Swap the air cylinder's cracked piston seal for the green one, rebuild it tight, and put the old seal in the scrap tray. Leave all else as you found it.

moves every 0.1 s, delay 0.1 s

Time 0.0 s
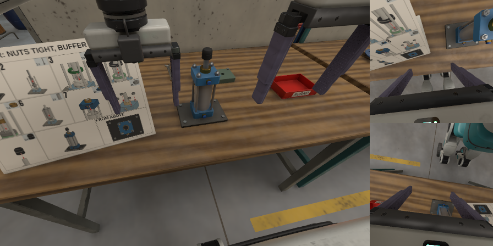C547 R554553310501600503402501479128e615519286 L478566318500600498598501519128e415519281

hold
R500498500 L500498500
R500491500e500491500 L500491500e500492500
R500483500e500483500 L500483500e500483500
R500478500e500479500 L500478500e501478500
R500476500e499478501 L500476500e501478500
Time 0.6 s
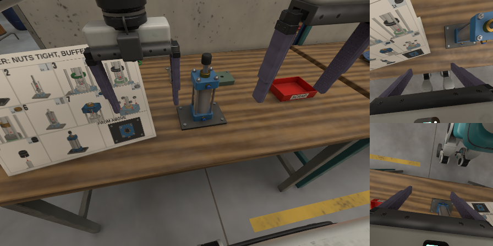C547 R554552310501600503402501479128e615519286 L478565318500600498598501520128e415520281

R500476500e499478501 L500476500e501478500
R500479500e500479500 L500479500e500479500
R500479500e500479500 L500479500e500479500
R500479500e500479500 L500479500e500479500
R500481500e500480500 L500481500e500480500
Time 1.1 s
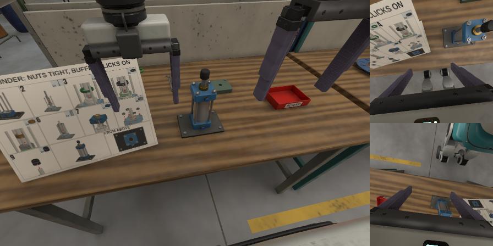C547 R554551310501600503402501479128e614519286 L478564318500600498598501520128e415520281

R500486500e502482499 L500486500e499483500
Re502490499 Le499490500
R500499500 L500499500
hold
hold
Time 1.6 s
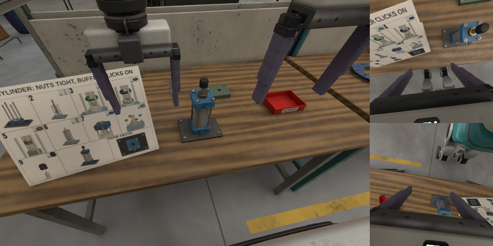C547 R554553310501600503402501479128e615519286 L478566318500600498598501519128e415519281

hold
hold
B502500505
B505500515
B509500526
B512500537
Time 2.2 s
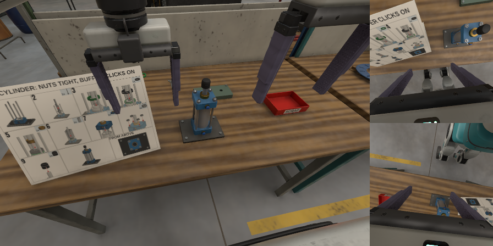C547 R554552310501600503402501479128e614518286 L478566318499600499598501519128e414519281

R499500501 B516501546
L499500500 B519501555
R498500501 B521501562
B522502568
L499500500 B524502573
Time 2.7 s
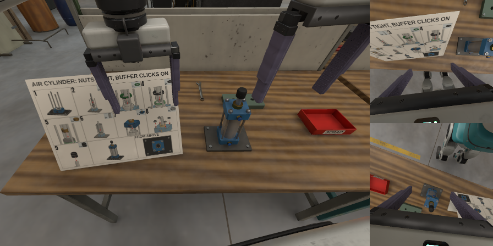C547 R553552310501600503402501479128e614518286 L478566318500600499598501520128e414519280

B525502576
B526502577
B526502576
B525501573
B523501569
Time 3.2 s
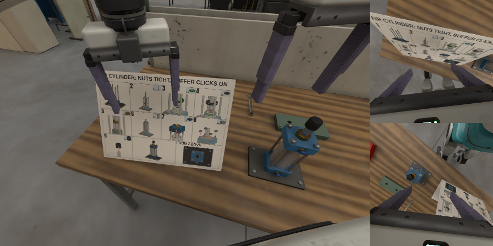C547 R553553310501600503402501479128e614518286 L477566318500600498598501520128e414519280

B521501564
B519501558
B516501550
B513501540
R501500499 L501500499 B510501529
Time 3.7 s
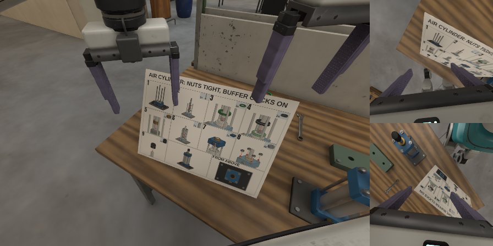C547 R553552310501600503402502479128e614518286 L478566318500600498598500519128e414519280

B507500519
R501500499
R502500499 L502499500
hold
hold
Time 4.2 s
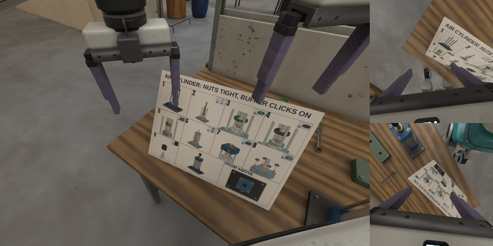C547 R554553310501600503402502479128e615518286 L478566318500600498598501519128e415519280

hold
hold
hold
R504500505499506500460
R509500511497514500460e502496496
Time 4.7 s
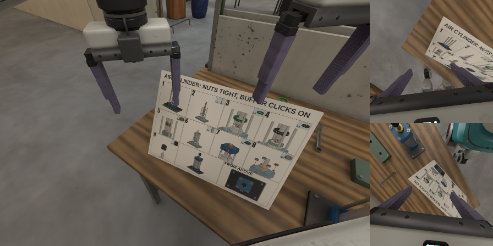C547 R554553310501600503402501479128e615519286 L478566318500600498598501519128e415519281

R517501519495526500460e504495493
R524500527494537500460e504496494
R528500533493544502472e504499495
R529500537493548503500e502497496
R530500539493549504500e501499498
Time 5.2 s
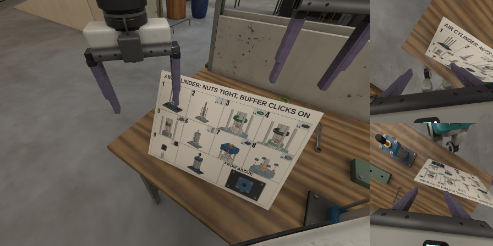C547 R564553321498600492406501534079e616517284 L478566318500600499598501519128e415519281

R529499539494549506500e501501500
R529501540496549507500e503503498
R529501542497549507500
R529501544499549508500
R530504545501549508500
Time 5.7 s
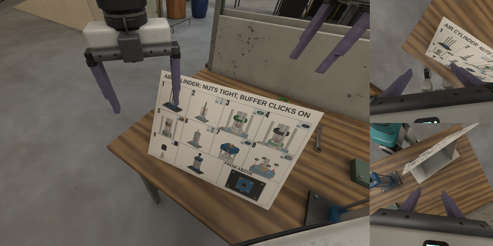C547 R578552342477597492473502596068e617517283 L478566318500600499598501519128e415519281

R531513544502549508500
R531524544504549508500
R531534543505546507500
R531541541506543505500e515518484
R531544540507542504500e512514487
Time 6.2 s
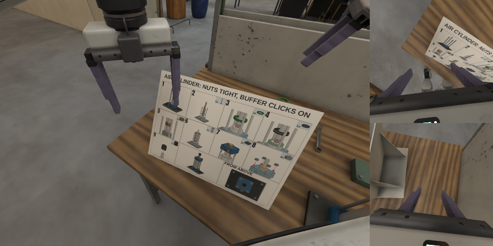C547 R594562367467592522560502580068e622524280 L478566318500600498598501519128e415519281

R531545539508542504500
R532545539508542503500
R532545539508542501500
R530543538509540500500
R528540534509538499500
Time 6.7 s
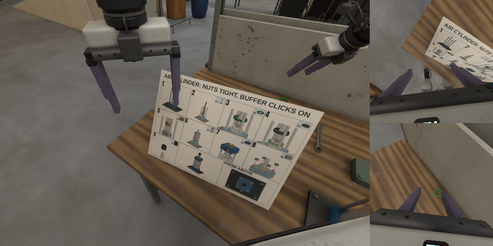C547 R612587390493586550599501512068e624531279 L478566318500600498598501520128e415519281

R522532525507530499500
R513523517505519499500
R506513508503510499500
R501506503
hold
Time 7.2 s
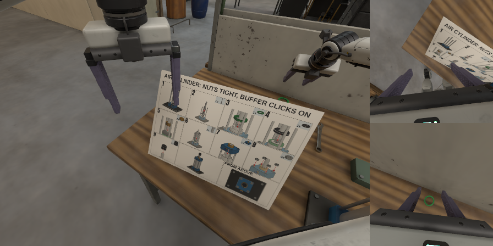C547 R623602402520581556593501464068e616534289 L478566318500600498598501519128e415519280

hold
hold
hold
R500503499
R500508499
R499514499
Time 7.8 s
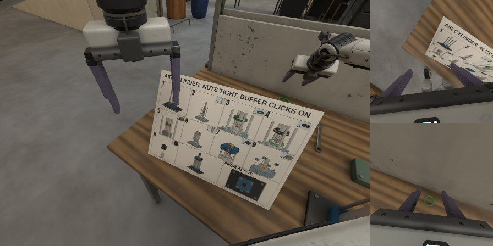C547 R623603402520580556593501464068e616534289 L478566318500600498598501519128e415519281

R499518500
R499521500
R500523499
R501523498e497506504
R501523498e496505504
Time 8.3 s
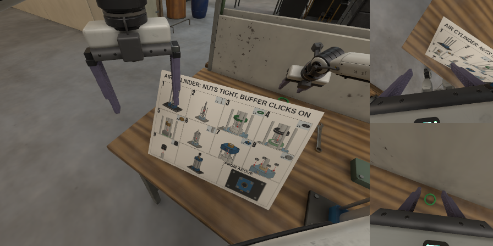C547 R623614402520580556593501464068e615538290 L478566318500600498598501519128e415519281

R499522498
R498520498
R499516498
R500511499
R501507499
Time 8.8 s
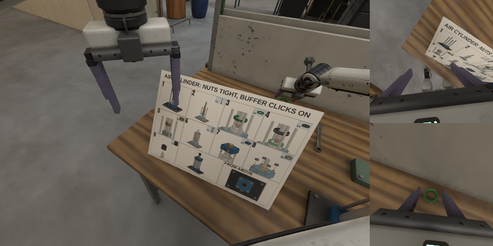C547 R623625401520580556593501464068e613541292 L478566318500600498598501520128e415519281

R500504500
hold
hold
R500500500500500500460
R500500500500500500460
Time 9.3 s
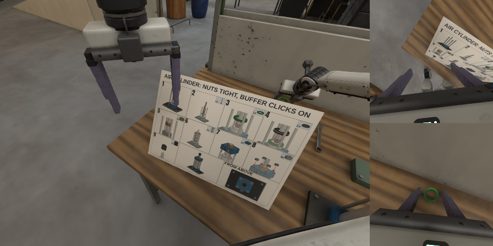C547 R623627401520580556593501464068e613542292 L478566318500600498598501519128e415519281

R500500500500500500460
R500500500500500500470
hold
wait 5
R500495499 L500494500
R500488499 L500487500e502487497
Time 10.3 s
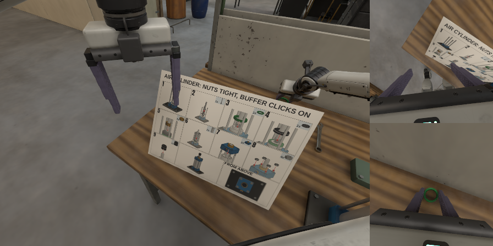C547 R623627401520580556593501464048e613543292 L478566318500600498598501519128e415519281

R500480500 L500478500e504475493
R497474500500499500500 L500472500e506470490
R485469497499496500500 L500476500e506478492
R474465494499493500500 L500484500
R463460492500490500500 L499493499
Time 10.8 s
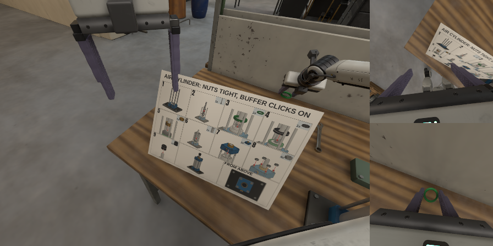C547 R620615400519580556594501467048e616537289 L478554319500600499598501519128e417508277

R457456490500489500500
R455454489499488500500 L500500500
R454454489499487500500e503484493
R454456488500488500500
R454456488500488500500
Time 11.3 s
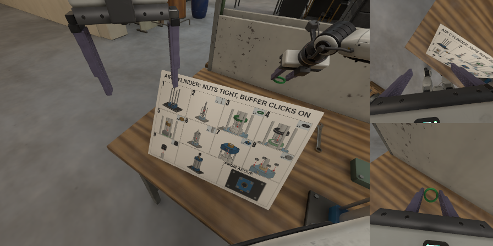C547 R597591394507580559599500488048e621529282 L478553318500600498598501520128e418507277

R454456488499487501500
R454456488499487501500
R454455488500488500500
R453456488500488500500e489480506
R448462487499486500500e487481508
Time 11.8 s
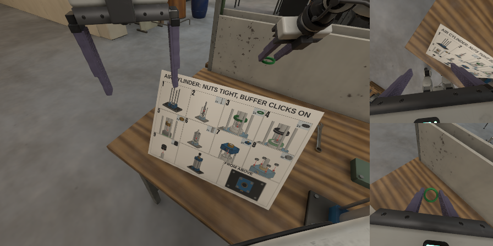C547 R571566387493580559599500511048e619522283 L478553318500600498598501520128e418507277

R444470486499485500500e485483510
R443481485500485500500e485487510
R443491485500485501500e485490510
R442498485500484501500
R442500485500484501500
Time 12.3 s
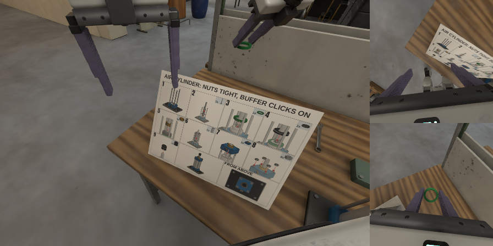C547 R541552378478581555593500538048e611514288 L478553318500600498598501520128e418507277

R446501485500485500500
R452499486500487501500
R466499490500490501500
R479499494500494500500
R490500498500497500500
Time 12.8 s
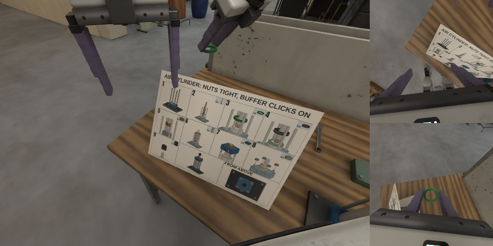C547 R514552370464581547580501560048e601512295 L478553318500600498598501520128e418507277

hold
hold
hold
hold
B495500500
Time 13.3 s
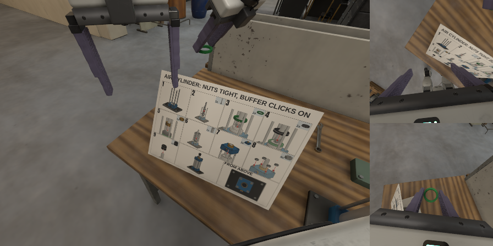C547 R512552370463581546578501562048e600512296 L478553318500600498598501519128e418507277

B487500499
B477500499
B468500499
R500498498 B460500498
B454500498
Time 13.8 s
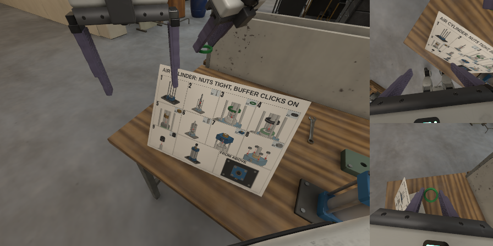C547 R512552369463581546578501562048e600512298 L478553318500600498598501520128e417507279

B447500498
B442500498
B438500497
B435500497
B433501497
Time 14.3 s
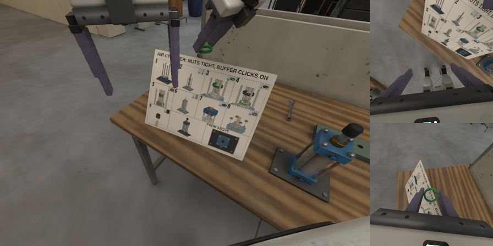C547 R512552369463581546578501562048e599512299 L478553318500600498598501519128e417507280

B432501497
B433500497
B436500498
B439500498
B443500498
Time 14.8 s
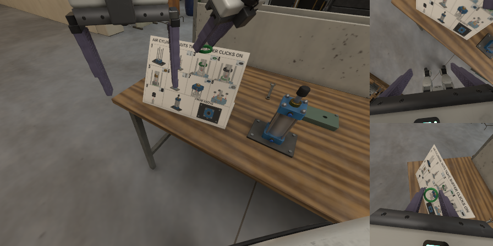C547 R512552369463580546578501562048e599512299 L478553318500600499598501519128e417507280

B449500498
B456500498
B463500498
B471500498
R500501501 B480500499
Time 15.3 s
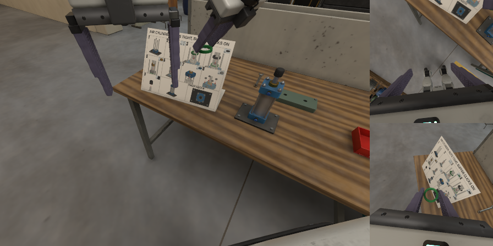C547 R512552369463580546578500562048e600512297 L478553318500600499598501519128e417507279

B490500500
B497500498
B500500491
B500500481
B500500470
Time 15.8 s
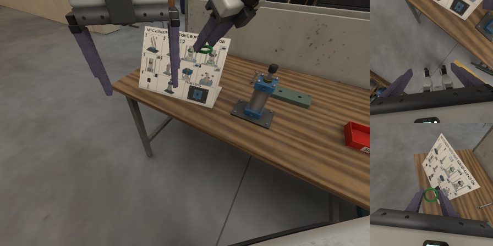C547 R512552369463581546578500562048e600512296 L478553318500600498598501520128e417507276

R502499499 B500500460
L501500500 B500500452
R501500500 B499500444
L501500500 B499500437
R501500500 B500500431
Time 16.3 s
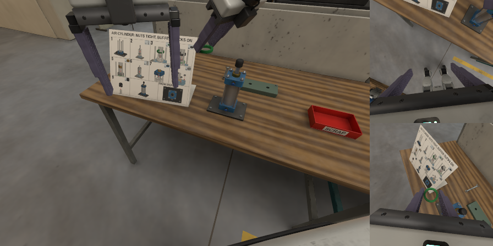C547 R512552369463581546578501562048e598512298 L478553318500600498598501520128e416507275

B500500427
B500500424
B500500422
R501499499 B500500423
L501500500 B500500425
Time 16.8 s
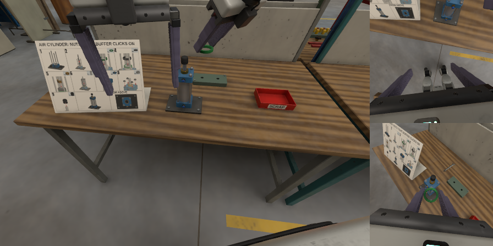C547 R512552369463580546578501562048e598512298 L478553318500600498598501519128e416507274

B500500427
R499500500 B500500432
B500500438
L499500500 B500500445
B500500453
